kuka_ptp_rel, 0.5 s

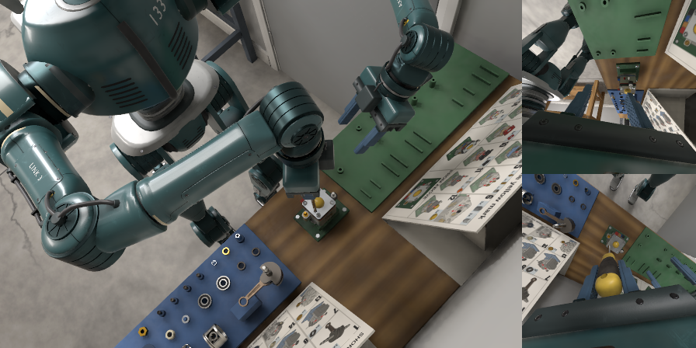R joints 100 4 -85 77 -82 97 29, 455 52 243, 0 0 -100, -71 71 0, 33. L joints 65 58 -62 100 -68 88 108, 417 198 160, -22 -54 -81, 93 -38 0, 60. Torso joints 480. Base. Camera 692 -94 888, -42 14 -89, 66 72 -20

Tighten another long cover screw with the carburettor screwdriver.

R: PTP_REL {A1 -1.39, A2 0.28, A3 2.00, A4 0.27, A5 -1.84, A6 1.53, A7 -58.89}
R: GRIP(0.0)
